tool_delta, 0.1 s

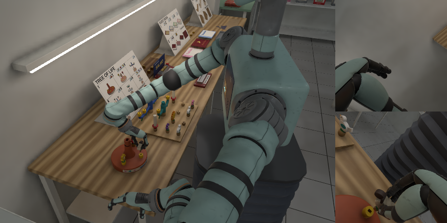R -118 820 846, 3 100 1, 97 -2 -23, 11, tips 13 26 104, 18 50 106, 3 50 105. L -120 719 458, -42 91 5, 90 42 -10, 81, tips 13 10 103, 18 -89 104, 3 -90 105. Base. Camera 925, 0 60 80, 100 0 0

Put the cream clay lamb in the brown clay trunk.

R500500500500500500489t502514495i500490496m501496499 L500500500500500500500 B500500500
